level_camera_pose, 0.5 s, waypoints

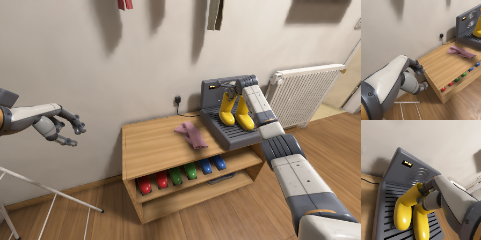R 258 339 649, 7 94 34, 18 -35 92, 0, tips 15 41 123, 23 53 125, 8 53 124, -10 43 56, -22 41 51. L -285 258 283, 32 93 18, 12 15 -98, 27, tips 15 -26 124, 24 -68 126, 6 -68 125, -10 -40 66, -22 -39 60. Head -19 36. Camera 557, 0 59 81, 100 0 0
R565585412507594534518465592000t500500500i500500500m500500500r500500500l500500500 L429564321532593518512515402027t500500500i500500500m500500500r500500500l500500500 E500500

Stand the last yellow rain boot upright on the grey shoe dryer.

R564587412508594534518465592000t506526487i498487494m497487492l500500501 Li500501500m500501500r500500499
